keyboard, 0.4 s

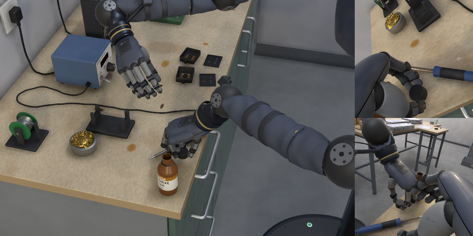R -63 779 986, 55 81 -23, 1 -28 -96, 62, tips 15 8 124, 21 86 125, 4 86 125, -12 86 122, -28 88 109. L 1 900 865, 1 100 0, 98 -1 -22, 20, tips 15 -28 125, 25 -63 126, 5 -63 126, -10 -43 56, -22 -42 51. Camera 941, -1 67 74, 100 1 0

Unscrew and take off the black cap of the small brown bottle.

R> d11 f5 w24 i2 q10 j13 L> f21 x15
